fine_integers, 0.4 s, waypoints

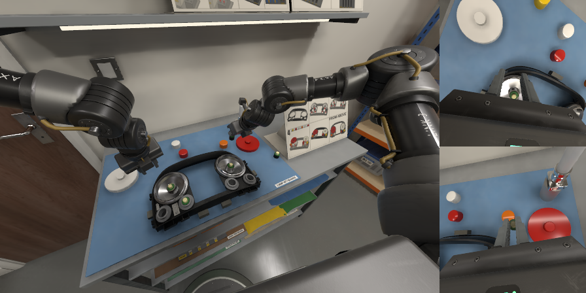R 630 -208 111, 60 20 -78, 31 -95 -1, 13. L 501 135 121, 32 6 -95, 42 -90 8, 34. Base. Head -14 43. Camera 131 -21 519, 71 -18 -68, -25 -97 0
62991,-20809,11108,-28238,-4419,-9958,1260,50122,13486,12087,30136,6905,5113,3361,0,0,0,-2489,7496

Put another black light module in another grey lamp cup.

52876,-18094,12352,-24522,-10899,-8994,0,59200,20795,11332,30559,6883,5291,3361,-4,0,0,-2498,7476
